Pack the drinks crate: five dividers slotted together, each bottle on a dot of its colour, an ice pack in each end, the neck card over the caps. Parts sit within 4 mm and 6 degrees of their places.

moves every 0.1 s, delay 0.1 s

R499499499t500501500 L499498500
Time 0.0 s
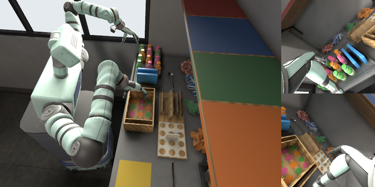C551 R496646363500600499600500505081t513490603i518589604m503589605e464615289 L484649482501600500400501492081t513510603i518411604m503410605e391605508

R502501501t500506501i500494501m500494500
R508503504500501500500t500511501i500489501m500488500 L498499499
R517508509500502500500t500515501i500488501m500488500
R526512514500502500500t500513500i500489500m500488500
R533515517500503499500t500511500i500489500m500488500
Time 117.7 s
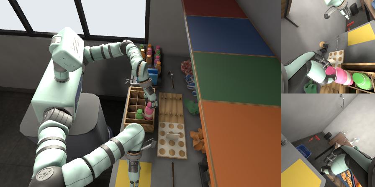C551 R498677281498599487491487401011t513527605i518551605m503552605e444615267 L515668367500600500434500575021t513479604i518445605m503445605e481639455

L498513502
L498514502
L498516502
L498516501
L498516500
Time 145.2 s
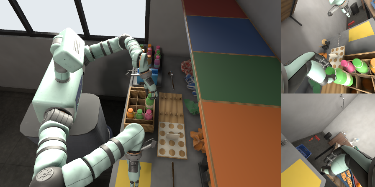C551 R498677281498599487491487401011t513527605i518551605m503552605e443616267 L516665380502600500434501575021t513478604i518445605m503444605e478636467

L499506501
L499508501
L499510501
L499510501
L498512501
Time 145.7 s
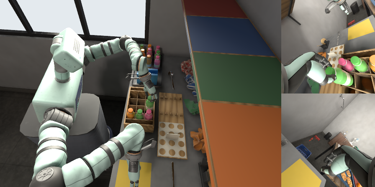C551 R498677281498599487491487401011t513527605i518551605m503552605e443616267 L516670380503600500434502575021t513478604i518445605m503444605e478639467

L498513501
L499514501
L499515501
L498515501
L498515500
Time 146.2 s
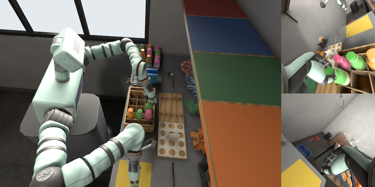C551 R498677281498599487491487401011t513527605i518551605m503552605e443616267 L516679380503600500434502575021t513478604i518445605m503444605e478644468

L498512500
L499507501
L499503502
L499501501
L499500501
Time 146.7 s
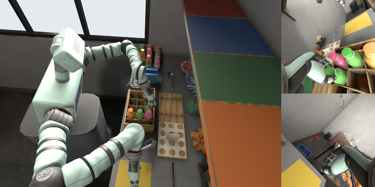C551 R498677281499599487491487401011t513527605i518551605m503552605e443616267 L515685380503600500434502575021t513478604i518445605m503444605e479648469

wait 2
L499500501t500487497i499507498m501506498
Lt500496499i500503499m500502499
Lt500501500i500499500m500499500
Lt500501500i500499500m500499500
Lt500502500i500498500m500498500
Lt500502500i500498500m500498500
Lt500506500i500493500m500494500
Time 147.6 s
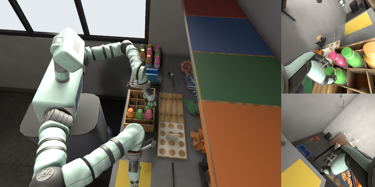C551 R498677281498599487491487401011t513527605i518551605m503552605e443616267 L516685380503600500434502575026t513480604i518443605m503441605e479648469

Lt500508500i500491500m500492500
hold
Lt500504500
hold
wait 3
L499494501
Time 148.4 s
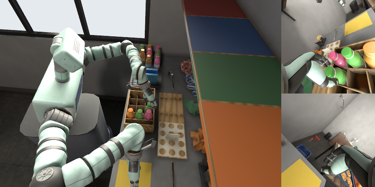C551 R498677281498599487491487401011t513527605i518551605m503552605e443616267 L516685380503600500434502575042t513488604i518434605m503433605e479648469

L499489501
L498481501
L498475504
L499476513
L500482523
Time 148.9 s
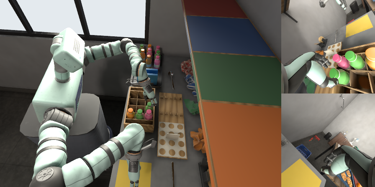C551 R498677281498599487491487401011t513527605i518551605m503552605e443616267 L515678380503600500434502575042t513488604i518434605m503433605e478643469

L501489536
L502495547
L502499552500500501500
L501500553
L501499553
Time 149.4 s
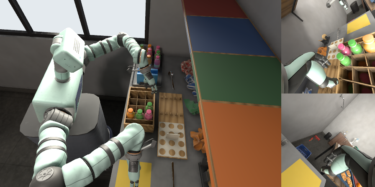C551 R498677281498599487491487401011t513527605i518551605m503552605e443616267 L516673401503600500434502575042t513488604i518434605m503433605e470642485

L501498553
L501498553501500501500
L502499553
L501499552
L500499551
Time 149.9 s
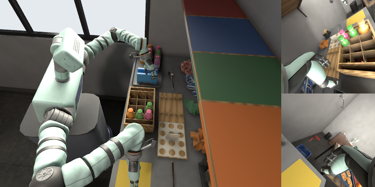C551 R498677281498599487491487401011t513527605i518551605m503552605e443616267 L517673430502600500434502575042t513488604i518434605m503433605e455644503

L500498552
L501498552500500501500
L501498552
L500498551e483495508
L500497551
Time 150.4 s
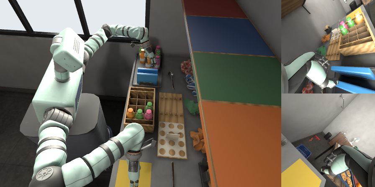C551 R498677281498599487491487401011t513527605i518551605m503552605e443616267 L517673459502600499434502575042t513488604i518434605m503433605e440643512

L500497551
L500498549
L500500546
L500507537501499501500
L500514525
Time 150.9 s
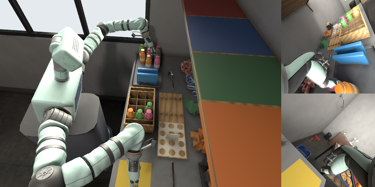C551 R498677281498599487491487401011t513527605i518551605m503552605e444615267 L518672487502600499434502575042t513488604i518434605m503433605e433642515

L500519512
L499521503
L499519500
L499514500
L499508499
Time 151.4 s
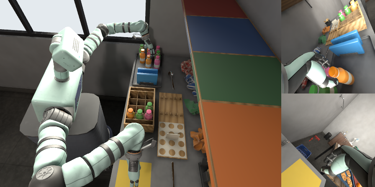C551 R498677282498599487491487401011t513527605i518551605m503552605e444615267 L518683495501600500434501575042t513488604i518434605m503433605e432645516

L498504499
L498501499
hold
hold
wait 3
L499498498
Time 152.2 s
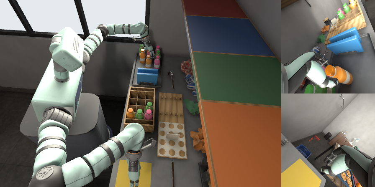C551 R498677282498599487491486401011t513527605i518551605m503552605e444615267 L518686494501600500433501575042t513488604i518434605m503433605e432646516

hold
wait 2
Lt500494500i500505500m500505500
hold
hold
Lt500496500i500504500m500504500
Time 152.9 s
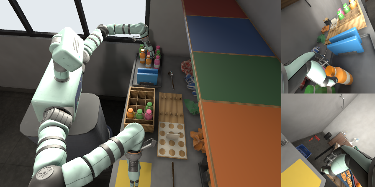C551 R498677282498599487491486401011t513527605i518551605m503552605e444615267 L518686494501600500433501575032t513483604i518438605m503438605e432646516

Lt500497500i500504500m500504500
Lt500497500i500504500m500504500
Lt500496500i500504500m500504500
Li500504500m500504500
Lt500501500i500499500m500504500
Lt500497500i499502500m500501500
Lt501489497i499506498m500502499
Lt501482495i499511497m500503498
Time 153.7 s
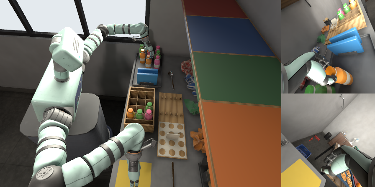C551 R498677281498599487491486401011t513527605i518551605m503552605e444615267 L518686494501600500433501575025t513481605i518442605m503443605e432646516

Lt501487497i500508498
Lt501488497i500509498m500505499
hold
hold
L499495500
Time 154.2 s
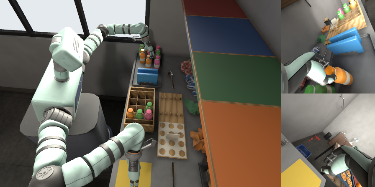C551 R498677282498599487491486401011t513527605i518551605m503552605e444615267 L518686494501600500433501575023t513478604i518443605m503443605e432646516

L499490500
L499481500
L498472500
L498463500t500487497m501505498
L498458500t501485496i499510497m501506498
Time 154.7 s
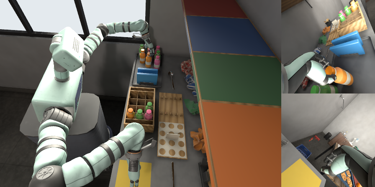C551 R498677282498599487491486401011t513527605i518551605m503552605e444615267 L518679494501600500433501575022t513478604i518444605m503443605e432644516

L499456499t501483495i499511497m501506497
L500456497t501482494m500507497
L500460493t501482495
L498465487e510487494
L495476475
